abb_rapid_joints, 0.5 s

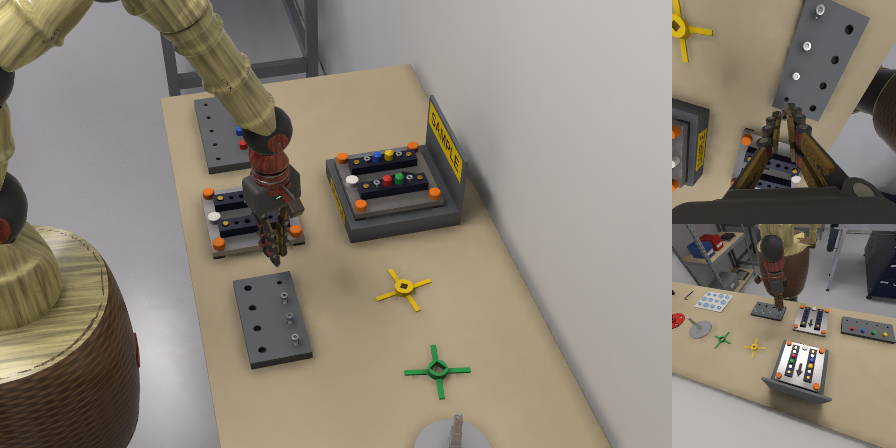R joints -15 10 40 104 0 24 -96, 475 120 94, 1 0 -100, -93 -37 -1, 10. Torso joints 269. Base. Camera 308 -1055 1298, 17 70 -69, 97 -23 0
MoveAbsJ [-15.2,10.5,40.1,104.2,-0.1,24.4,-96.4], vmax, fine, tool0;
g_MoveTo 9.8;
Set_torso [268.7];
Set_base [0.0,0.0,0.0];

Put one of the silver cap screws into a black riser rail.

MoveAbsJ [-28.6,14.9,36.5,97.2,-0.4,31.0,-133.3], vmax, fine, tool0;
g_MoveTo 0.0;
Set_base [0.0,-0.1,0.0];
